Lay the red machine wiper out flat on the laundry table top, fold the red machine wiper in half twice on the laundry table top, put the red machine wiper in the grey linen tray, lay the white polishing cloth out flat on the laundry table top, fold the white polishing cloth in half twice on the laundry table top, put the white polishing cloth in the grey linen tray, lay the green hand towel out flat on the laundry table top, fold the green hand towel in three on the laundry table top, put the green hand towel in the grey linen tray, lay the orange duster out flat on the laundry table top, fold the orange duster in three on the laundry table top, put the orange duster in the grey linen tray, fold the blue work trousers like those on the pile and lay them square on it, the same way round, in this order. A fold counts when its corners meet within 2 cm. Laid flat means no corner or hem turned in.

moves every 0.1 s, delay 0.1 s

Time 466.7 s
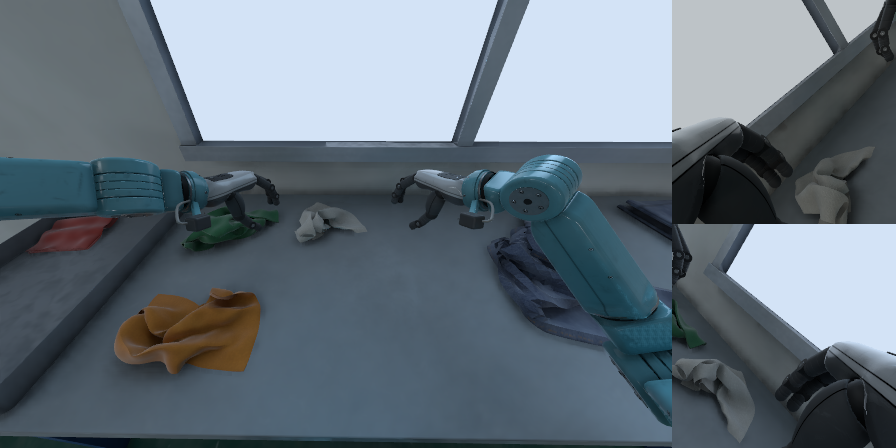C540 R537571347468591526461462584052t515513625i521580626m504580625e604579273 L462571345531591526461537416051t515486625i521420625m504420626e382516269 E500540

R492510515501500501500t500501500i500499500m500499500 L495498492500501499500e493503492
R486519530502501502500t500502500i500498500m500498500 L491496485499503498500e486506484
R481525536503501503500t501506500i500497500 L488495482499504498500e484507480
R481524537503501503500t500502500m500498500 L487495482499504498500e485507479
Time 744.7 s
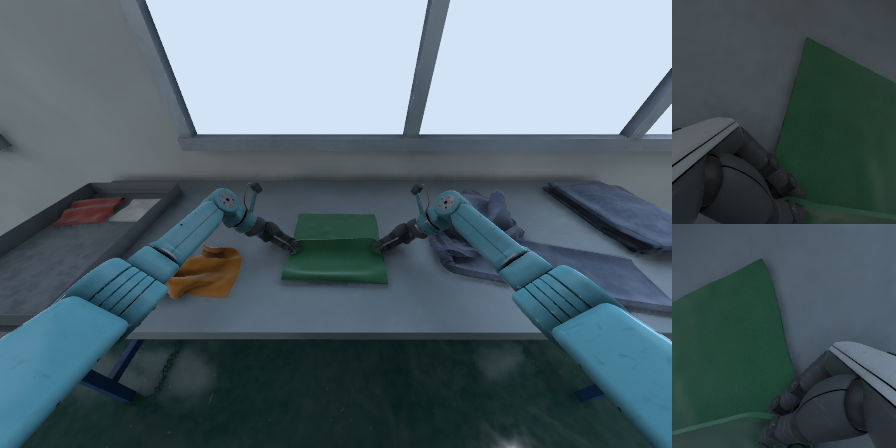C540 R530616365410535474517583553000t516537627i521552626m504548625e581573291 L469616366590536474518417447000t512463625i521451625m504450624e421571293 E500540

R500496497t499498498i500506500m500510501 L500496497t503505499i500488500m500489501
R501496497t499504498i500500499m500505501 L500497498t503502500i499493500m500492501
R500496498t499498498i500506499m500509501 L500497498t502508500i499489499m501489500
R502497499501500500500t500499498i500503499m500503500 L497498498501500500500t500503501i500496500m500492501
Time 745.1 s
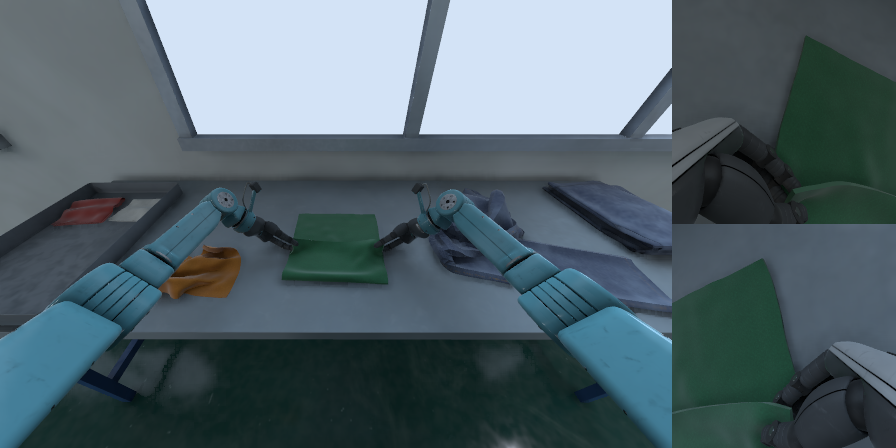C540 R530615364410535475518583553002t515538625i521555626m504555625e583573291 L469615365590535475518417447008t515465624i521441625m504442625e419572292 E500540

R507498500504499500500t500492499i500509500m500507500 L493499500503500500500t500507500i500494500m500488501
R512500501506499499500t500496500i500503500m500502500 L489500501505500501500t500504500
R513500502507500499500t500492501i500507500m500507500e513500495 L487501501506501501500t500504500m500491501
R513500502506500499500i500504500m500505500e513500494 L487502500507501501500i500498500m500492501
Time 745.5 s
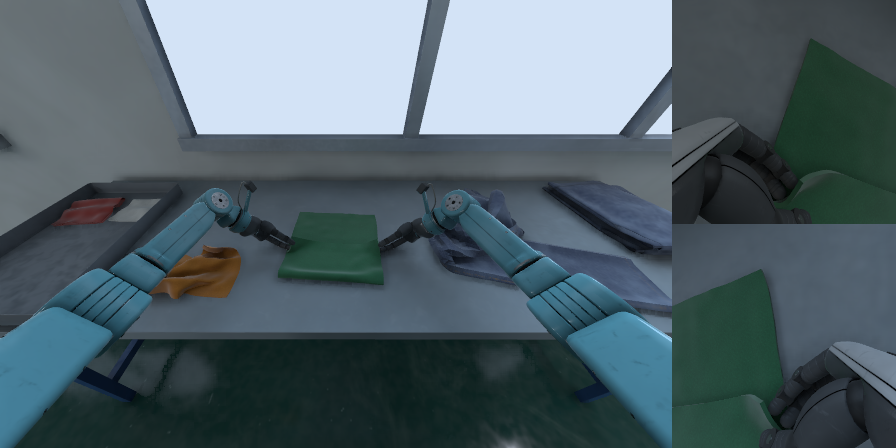C540 R534614364411538476518579558014t515533624i521562625m504561626e586574289 L466614366590538476518420442022t515472624i521434625m505434625e416573290 E500540

R513501501506500499500t500495500i500504500 L487501500507500501500i500499500
R512500500507497498500m500502500 L487500500507502502500
R511496500509494497500 L487497500508506503500m499495501
R511493500511492496500 L489495499510509504500
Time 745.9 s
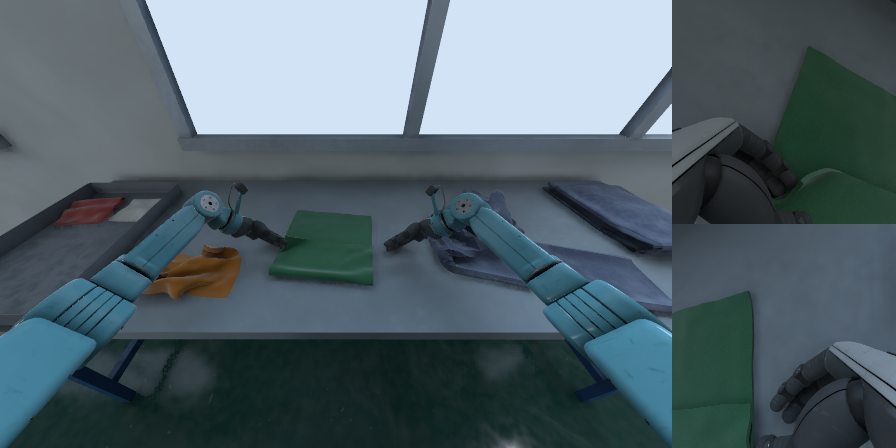C540 R540614364413543477517571568024t515527624i521566625m504566625e592574286 L460614365587543478518429432027t515473625i521433625m505430625e410575287 E500540

R510493499511491495500 L489493498511510505500m499498501e488495497
R507492497511490494500t500498500i500502500m500501500 L492492496511510506500t500501500i500499500m500501500
R503490494510490493500 L497489494510510506500m500504500
R499489491509490493500t500498500i500502500m500502500 L501488493509510506500t500502500i500498500m500503500
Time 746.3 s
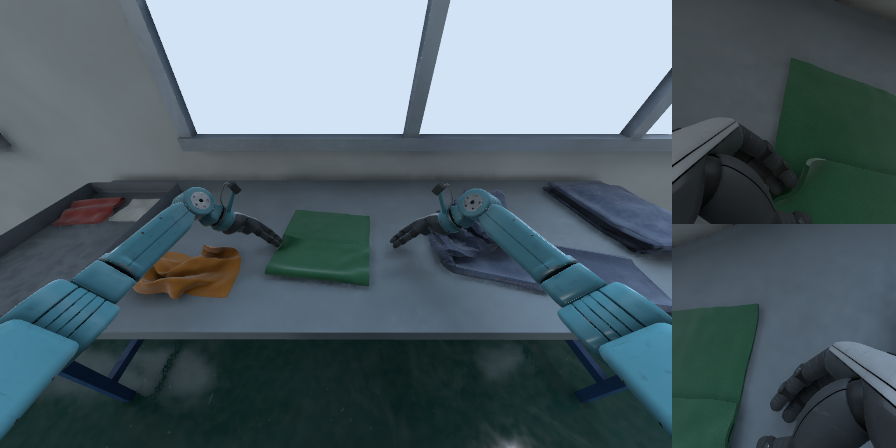C540 R543610363420554473513558581027t515526624i521568625m504567626e596573284 L457610364580554473512442420028t515473625i521433625m504429626e405573285 E500540

R498488490509490493500 L502487492509510507500t500502500
R497488491509489493500t500498500i500502500m500502499 L502488492509510507500t500503500i500498500m500499500
R497488491509489493500m500502499 L502488491509510507500
R497488491508490493500t500497500i500502500m500503500 L502489491509510507500t500502500i500498500m500498500
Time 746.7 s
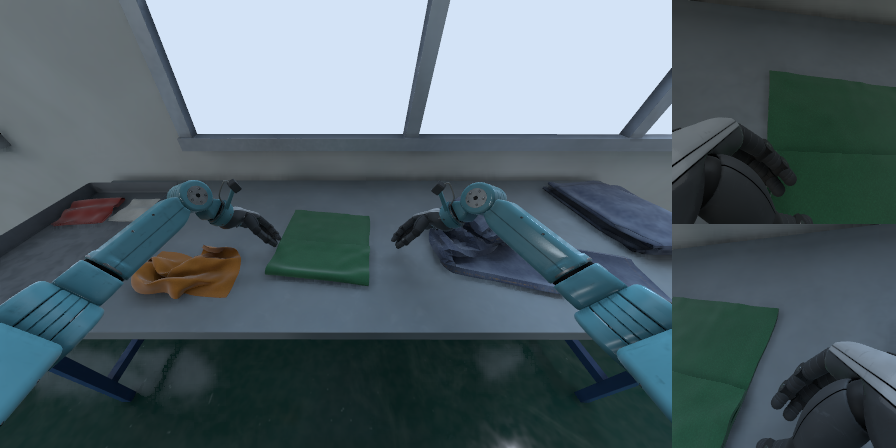C540 R542606359431566470505546589030t515524624i521570625m504570625e599572283 L457606360569566470506454411031t515476625i521430625m504430626e402572284 E500540

R498488491509490493500 L502489490509511507500
R498488491509490493500t501497500i500502500m500502500 L503488490509511507500t500502500i500498500m500498500
R498489491509490493500m500501500 L502488491509510507500i500498500
R498491493507492494500 L502491493507508506500
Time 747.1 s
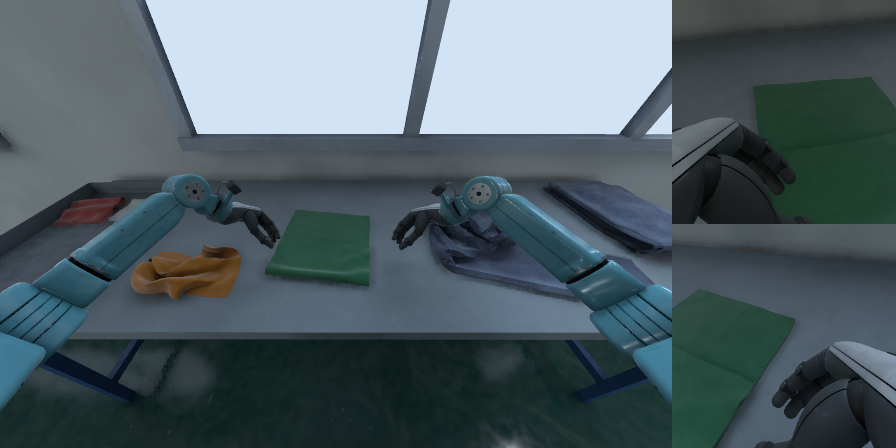C540 R542602355441575470497535594035t515522624i521572625m504572625e602570282 L457602356559575470497465406034t515478625i521429625m504428626e399571282 E500540

R499496496 L500496496
R500499499 L500499499
hold
hold
R491502500507497499500 L502502501507503501500
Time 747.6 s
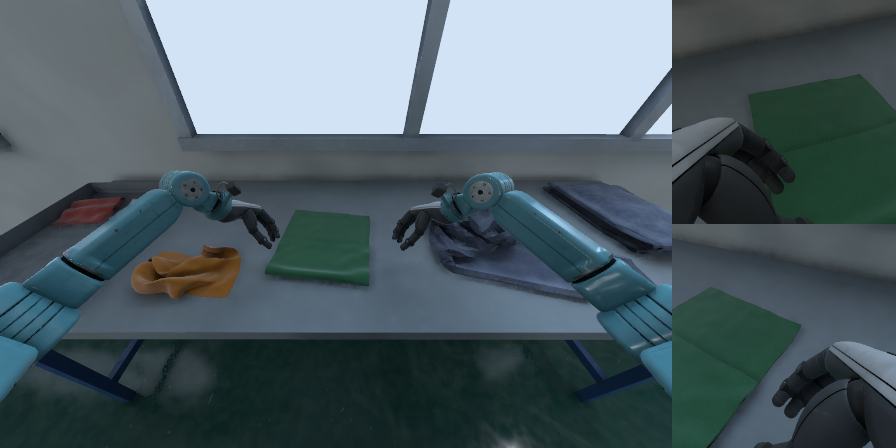C540 R542600354446579471494531595036t515521624i521572625m504572625e603569281 L457600355554579471494469405036t515478625i521427625m504428626e398570282 E500540

R483504499514494498500 L504504502514506502500
R479506498517493498500 L504506502517507502500
R480506499517493498500e502507494 L504505502517507502500
R480506499517493498500 L504506502517507502500
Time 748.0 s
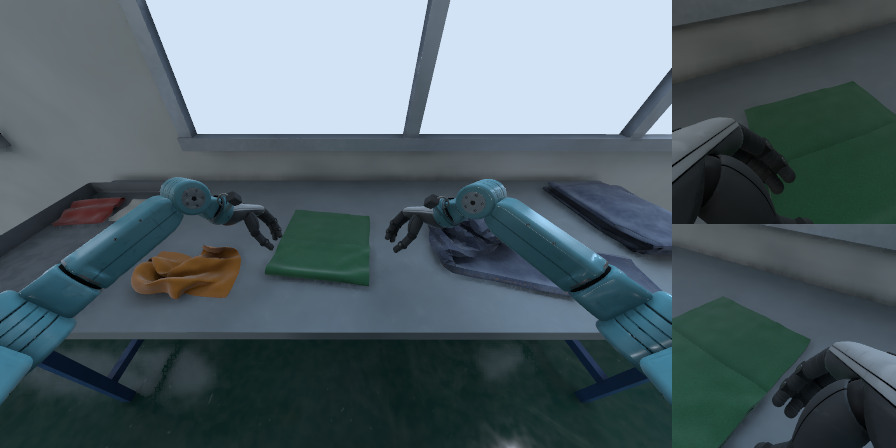C540 R535602354450585482487513598036t515521624i521572625m504572625e604573279 L459602356550585482486487402036t515478625i521427625m504428626e395573278 E500540

R479506498517493498500 L504506503517507502500
R479507498517493498500 L504507503517506502500
R479507498517493498500 L504507502517506502500
R479506497517493498500 L505507501518507502500
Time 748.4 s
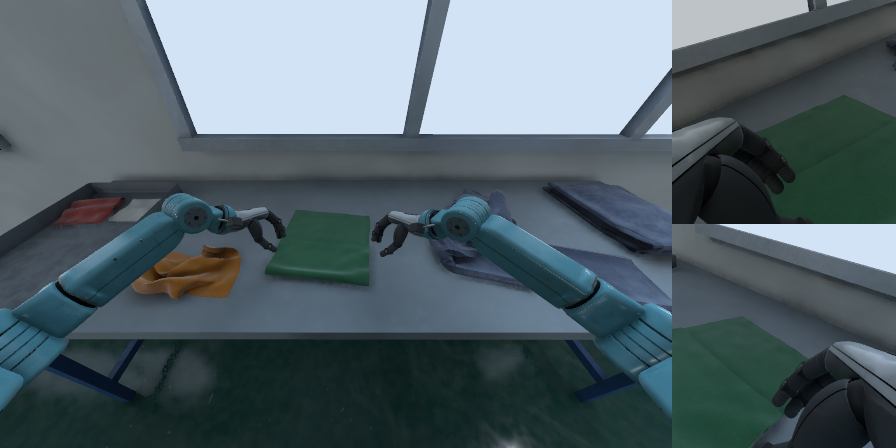C540 R528605354454589497478492597036t515521624i521572625m504572625e603576277 L460605358546589497478508403036t515478625i521427625m504428626e394576275 E500540

R480506497517493498500 L505507502518507502500
R480506498518493498500 L505507502517507502500
R480506498518493498500 L504507502517507502500
R480507498517493498500 L504507502517507502500e497504493
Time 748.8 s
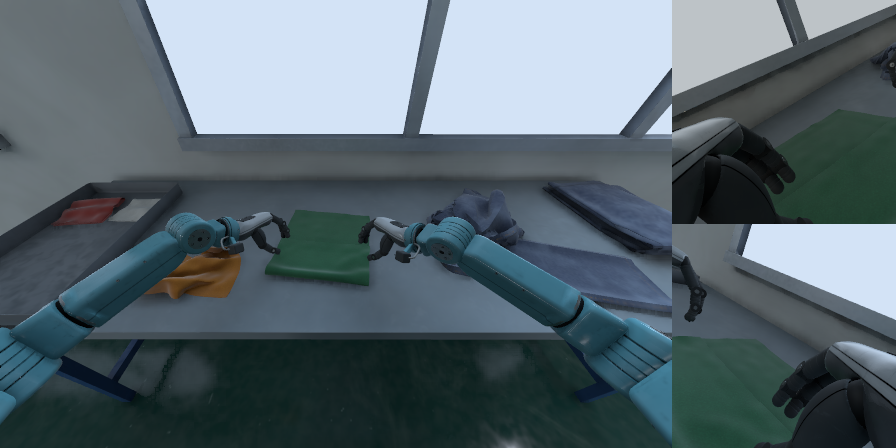C540 R518608354456588517466466588036t515521624i521572625m504572625e600583274 L462608360544588517466534412036t515478625i521427625m504428626e393581270 E500540

R482509498516494498500 L503509502516506502500
R488515499510496499500 L502516501510504501500
R496521500 L501522500
R500518500 L501518500
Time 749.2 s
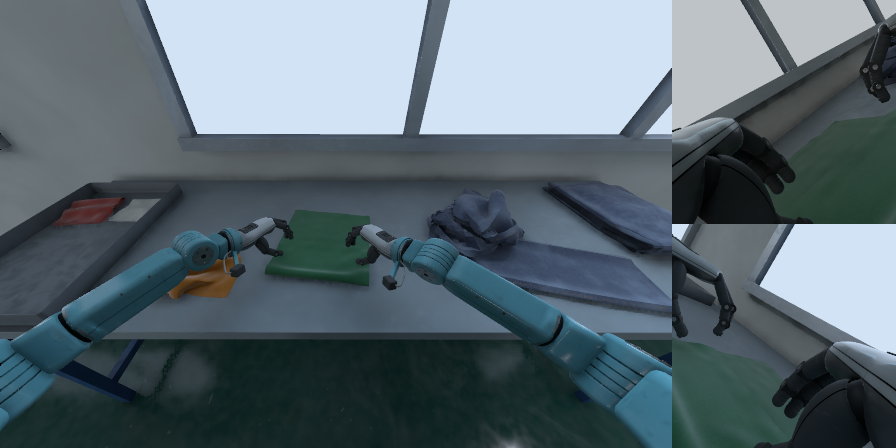C540 R512613354456585530459452577036t515521624i521572625m504572625e597588272 L463613361544585530459548423036t515478625i521427625m504428626e393583268 E500540

R501511499 L501510499
R503504491 L503505490
R506503483t500500501 L505504480
R508502479t499499501 L507503474t500503500
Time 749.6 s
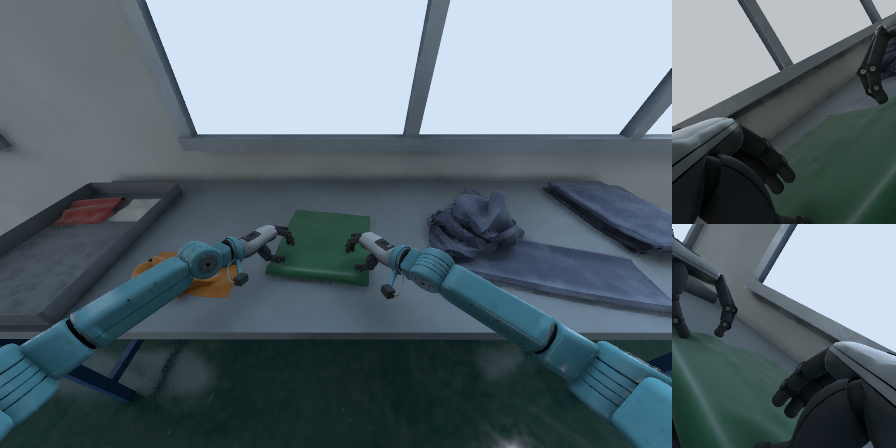C540 R513616352456585530459451577035t516522624i521572625m504572625e597590270 L464616359544585530459549423034t515476624i521427625m504428626e393584267 E500540

R508501479t499497501 L507503473t500505500
R507502479 L508502474t500506501
R507502479t499496501 L508501474t500507501
R507502478t499495501 L507501473
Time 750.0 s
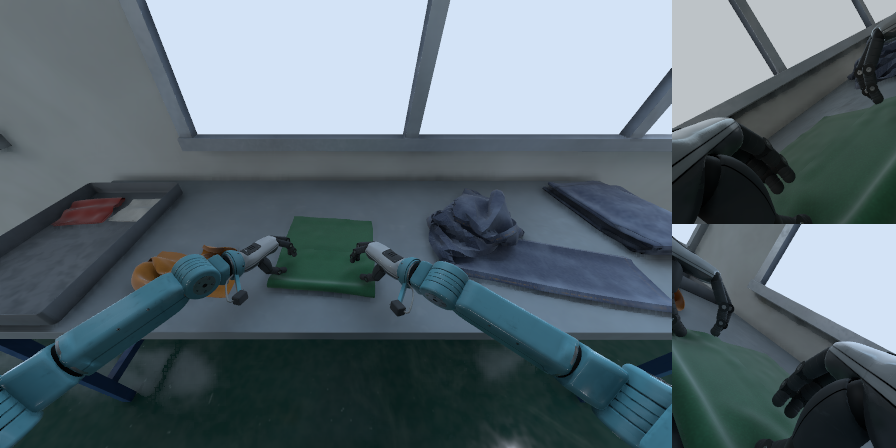C540 R516617344456585530459451577033t515524624i521572625m504572625e602591263 L467617349544585530459549423033t515475624i521427625m504428626e391588259 E500540

R508502479t499494501 L506502472t500507501
R508502479 L507501473
R508502479t499493500 L507502474t501507501
R508503479 L507502475
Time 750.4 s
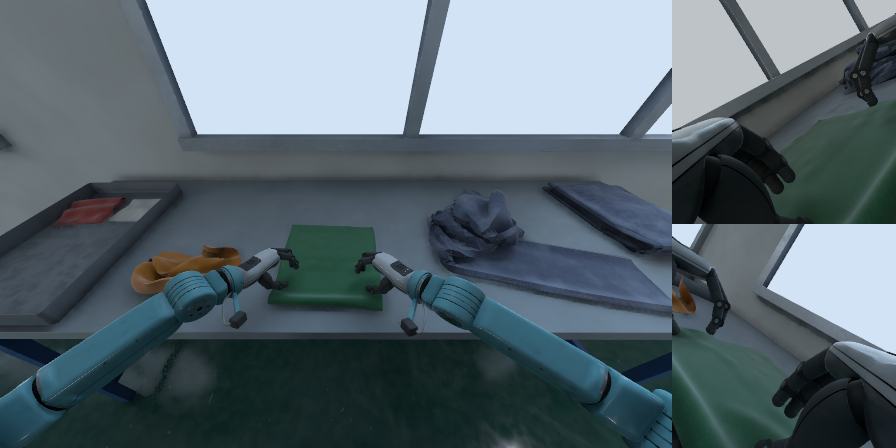C540 R519616335456585530459451577034t515524625i521572625m504572625e607592256 L470616338544585530459549423035t515477624i521427625m504428626e390592251 E500540

R508503478 L507502474t501507501
R508502478t499493500 L508502474
R507502478t499493501 L508502474
R506502478t500493501 L508503473t500506500
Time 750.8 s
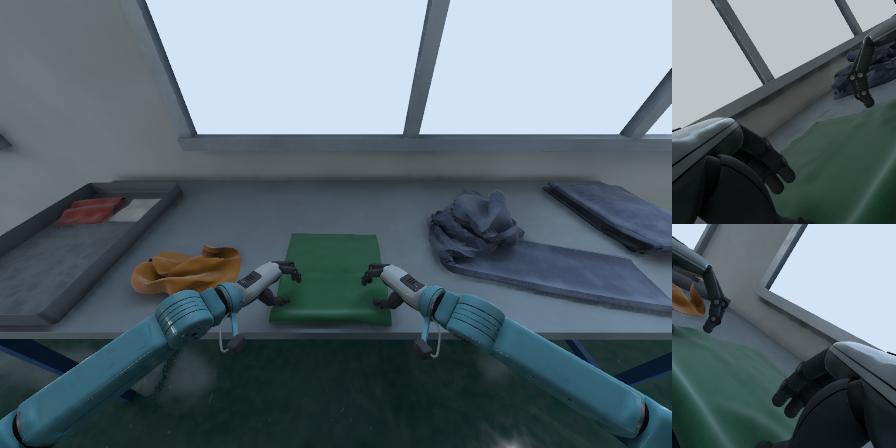C540 R522616325456585530459451577035t515522624i521572625m504572625e612592247 L473616326544585530459549423037t516479625i521427625m504428626e390596242 E500540

R505502479 L507503475t499506500
R504502486t500493501e507496490 L505502484
R502502495500500500500t499491501i500503500m500503500 L502501493500500500500t499509500i500498500m500497499
R502496498504500503500t499490500 L499496497504500497500
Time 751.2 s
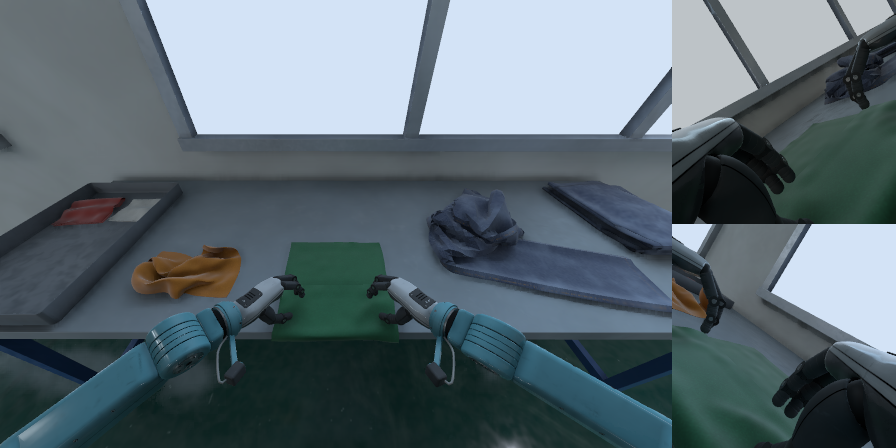C540 R524616318456585530459451577036t515521624i521572625m504572625e614591242 L475616318544585530459549423037t515479624i521427625m504428626e391598237 E500540

R502489497508500506500t499490500i500503500m500503500 L497489496508500494500t500509501i500497500m500497500
R503484496511500508500t499490500i500503500m500503500 L496484495510500492500t500509500i500496500m500497500
R503483495511500508500t500492500i500503500m500504500 L496483494511500492500t500506500i500496500m500496500
R503488486511501507500t500499500i500504500m500504500 L496489485511498493500t500500499i500496500m500496500
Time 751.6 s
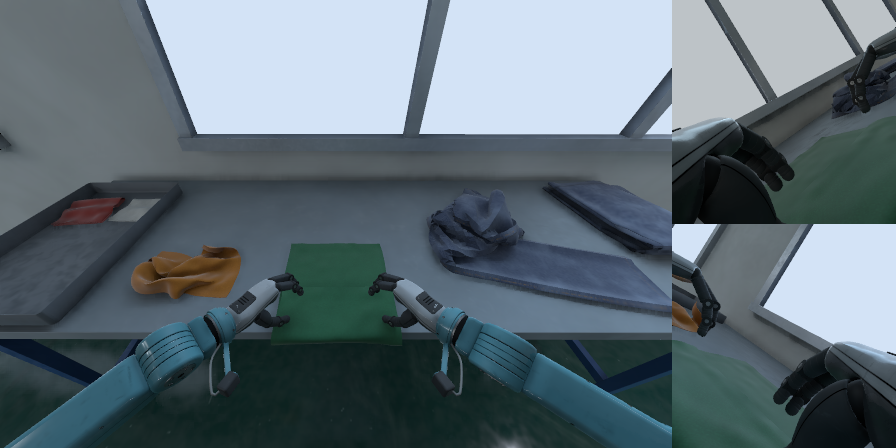C540 R525612317450578538463441572050t515511624i521576625m504576625e615592237 L475612317550578538463558428050t515488625i521424625m504424625e390597232 E500540

R504494476510503506500t501502500i500505500m500505500 L496495475510497495500t500498500i500496500m500496500
R505498470510504505500i500505500m500504500 L496498469510497495500t500499500i500496500m500496500
R506500470510504505500t501500500i500504500m500504500 L496498469510496495500i500497500
R505500470510503505500t500498500i500504500m500504500 L496499469510496495500t500503500i500496500m500496500
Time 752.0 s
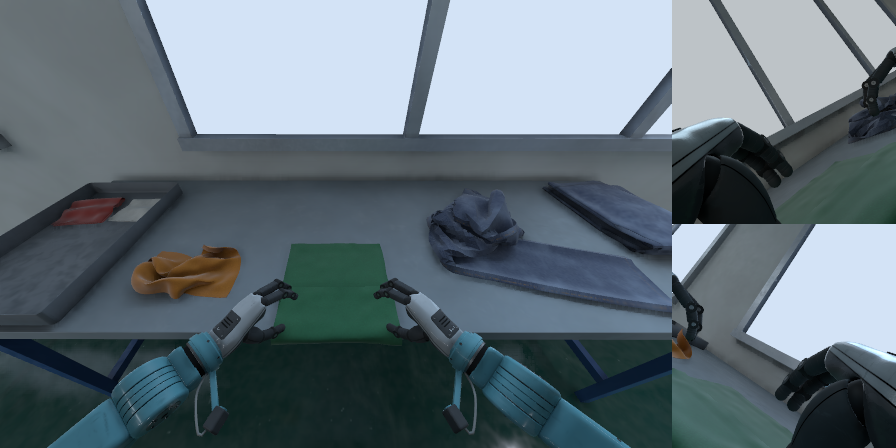C540 R526608307445565552472427562057t515510625i522582625m504582625e609597213 L473608306555565552471573438056t515489624i521418625m504418625e393598210 E500540

R504502471510504505500 L497501471510496495500t500502500i500498500m500498500
R502512481509505503500t500494500i500506500m500506500 L499512482509495496500t500506500i500494500m500494500
R500523492508506502500t500498500i500502500m500502500 L500524494508494498500t500502500i500498500m500498500
R499529499507507502500t500493500i500506500m500506500 L501530500507494499500t500506500i500494500m500493500
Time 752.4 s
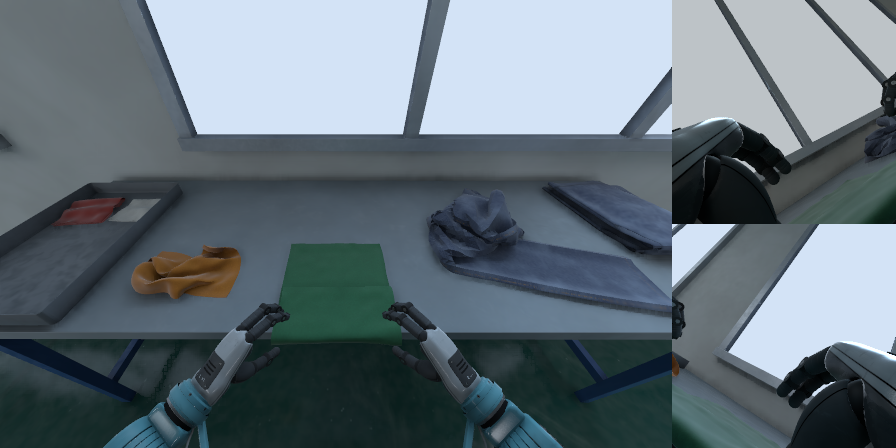C540 R528609298445555562479418553064t515508625i522586625m504586625e600598197 L472609297555555563479582446062t515492624i521415625m504415625e400598196 E500540

R499527499506506501500t500494500i499505500m500505500 L501528500506494499500t500506500i500494500m500494500
R499517499504504500500 L501518499504496499500
R500507500i500502500
hold
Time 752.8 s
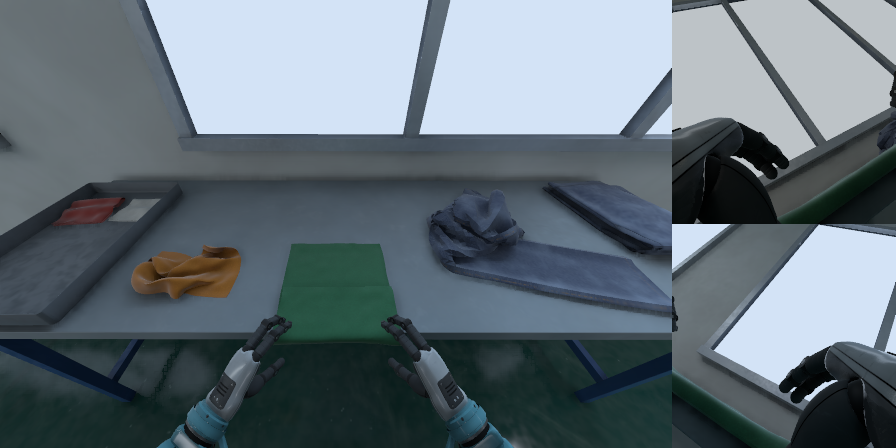C540 R528619298449548571484413547076t515501625i521592625m504592625e585602189 L472619297551548572485587453076t515498624i521408626m504408625e410601192 E500540

hold
hold
R500502511 L499501511
R499503520t500502500i500498500m500499500 L498503521t500499500i500502500m500502500
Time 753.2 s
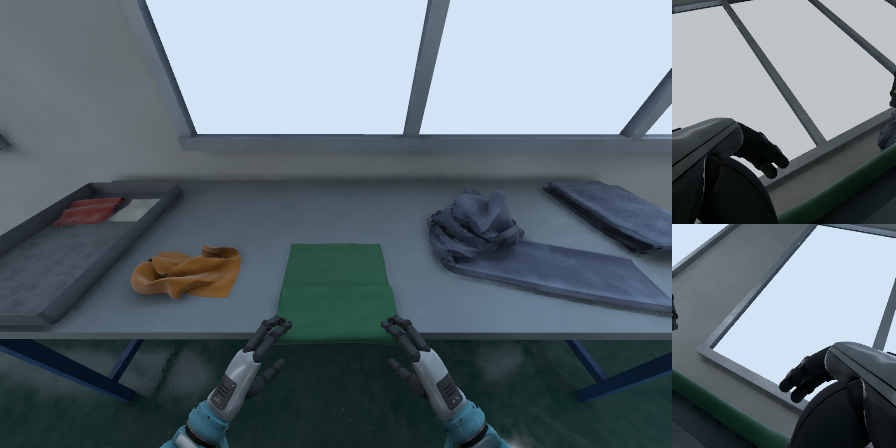C540 R528620298449548572484413547078t515500625i521593625m504593625e585602189 L472620298551548572485587453077t515499624i521407625m504407625e410601192 E500540

R500504520499500500500 L498504521499500501500t500495500
R501502513t500508500i500495500m501496500 L499502514t500497500
R501501509t500503500i500497500 L499501509t500496500i500502500m500501500
R500501509t500506500i500495500m500497500 L499500509t500491500i500506500m500504500
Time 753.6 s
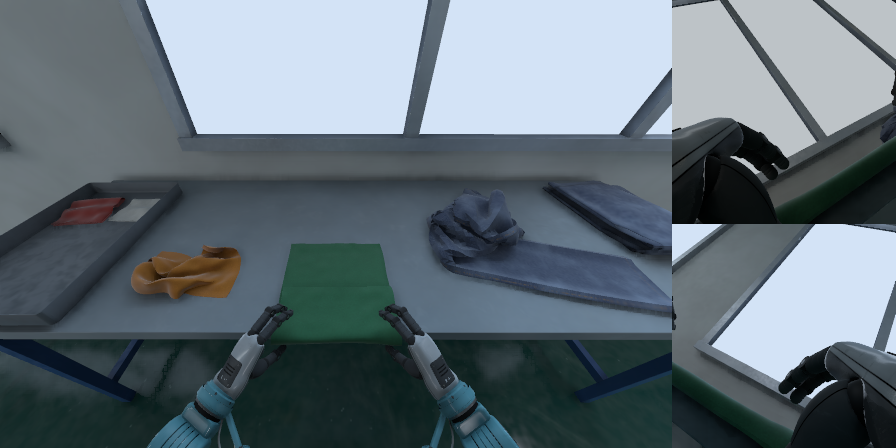C540 R528621306449549571485414548069t515506625i521589625m504590625e585606197 L471621306550549571484586452072t515496624i521409625m504409625e410605199 E500540

R500500505t500501500i500498500m500498500 L499499504t500495500i500504500m500505500
R501497499t500506500i500493500m500493500 L499496499t500495500i500506500m500507500
R501493496t500509500i500495500m500489500 L499493497t500496500i500505500m500511500
R501492496t500510500i500493500m500488500 L499492497t500493500i500507500m500507500
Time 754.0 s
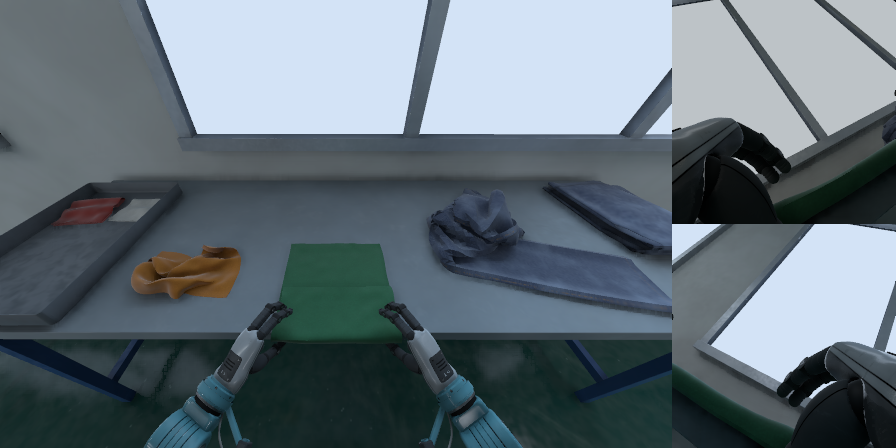C540 R528620306450549571484414548056t515511625i521583625m504582625e586606198 L471619306550549571484586452057t515489624i521416625m504417625e409605200 E500540

R501492497t500510500i500491500m500490500 L499493497t500490500i500510500m500509500
R502494497t500510500i500488500m500495500 L499494497t500490500i500512500m500507500
Rt500504500i500495500m500495500 L499496498t500492500i500505500m500505500
R500500499t500504500i500495500m500495500 L499500499t500496500i500506500m500506500
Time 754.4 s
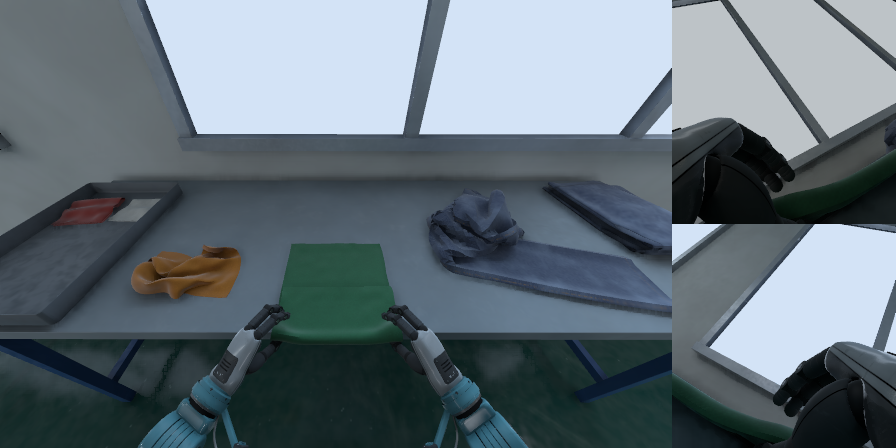C540 R529617305450549571484414548036t515522625i521572626m504573625e587605196 L471617305550549571484586452037t515479624i521428626m504426625e408604198 E500540

R500502499t500504500i500495500m500495500 L499503499t500497500i500505500
R501504498t500507500i500492500m500493500 L499504498t500495500i500508500m500507500
R501504498t500511500m500493500 L499504498t500489500m500510500
R501504499t500506500i500494500 L499504498t500496500i500506500m500505500
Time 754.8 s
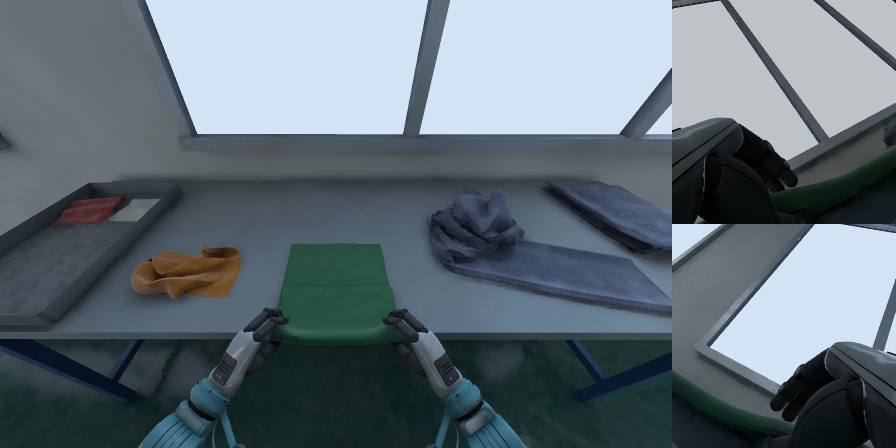C540 R529618305450549571484414548024t516527625i521566626m504566625e587604196 L470618304550549571484586452025t515473624i521434626m504433625e408603198 E500540

R501503499t500505500i500494500m500495500 L499504499t500496500i500506500m500505500
R501503498t499505500i500494500m500495500 L499503499t500496500i500506500m500505500
Rt499506500i500494500m500495500 L499502499i500506500m500505500
Rt500506500i500494500m500495500 Lt500495500i500506500m500506500
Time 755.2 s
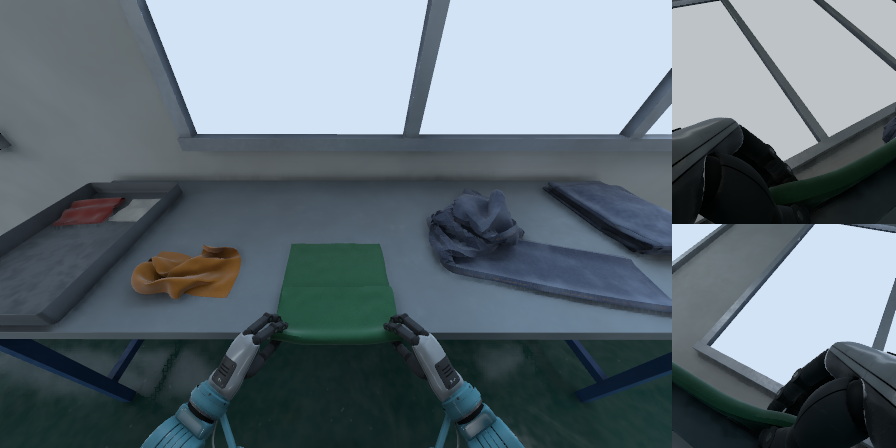C540 R529619304450549571484414548009t515535625i521559626m504559625e587604195 L470619304550549571484586452011t516467625i521441626m504441626e408603197 E500540

Rt500506500i500494500m500495500 Lt499495500i500507500m500506500
R500499501499499500500t500508499i500493499m500494500 L500499500499501500500t499494500i500507499m500506500
R500493503494496500500t500506499i500491498m500494499 L500492503494504500500i500509497m500507499
R500486504489492499500t500505498i500495498m500492498 L499485505489507501500t501497499i500505499m500507499
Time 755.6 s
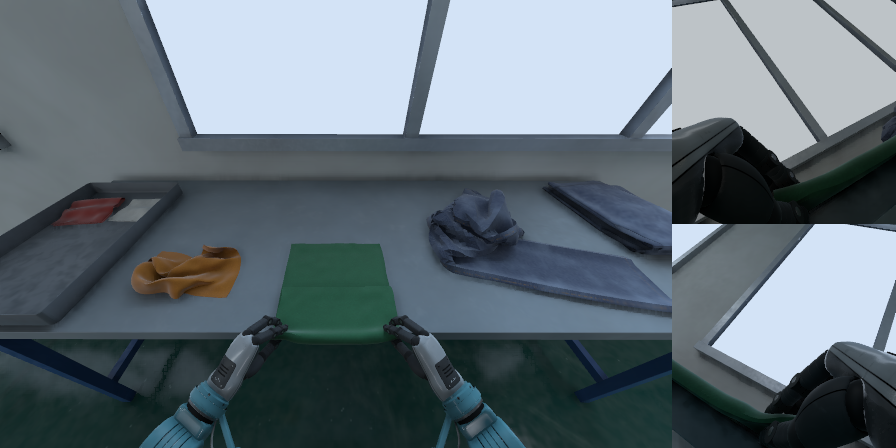C540 R529618304448551568483415550005t515535626i522555627m504555627e590604197 L470618304552551568483585449005t514467626i522446627m504447627e405602199 E500540

R501483505486490498500m500492498 L499483506486509502500t502487496i499509497m501504498
R501482505486490498500t500509497i499494498m500496498 L499482505485510502500t503475492i498516494m501507496
R500482505486490498500t501521494i498488496m500495497 L499482505485510502500t504465486i497522490m501509494
R501483505486491498500t503531488i497481492m501492495 L499483505487510502500t504464485i496523490m501510494
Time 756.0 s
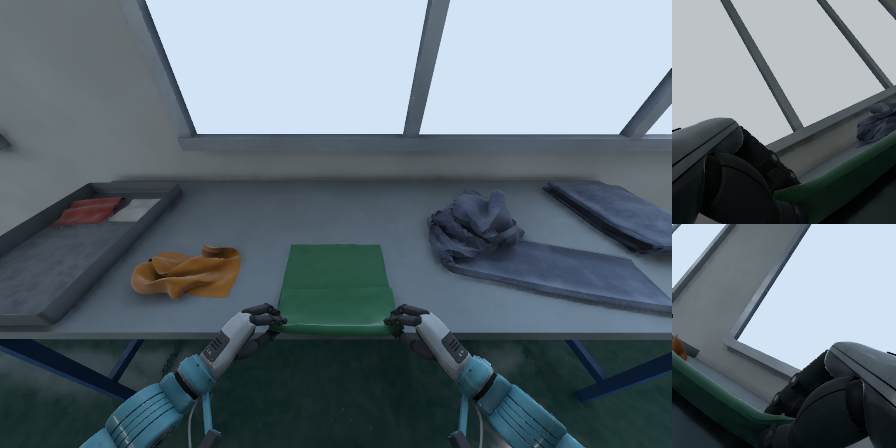C540 R529612305442563551474426562004t515534626i522554626m504552626e607597209 L470612306558564551474574437002t514465626i523447626m504449626e393597208 E500540

R502490504491494499500t504537484i497478490m501490494 L499489503492506501500
hold
Li496521490m501512494
R500500499500500500500 L500500500500500500500
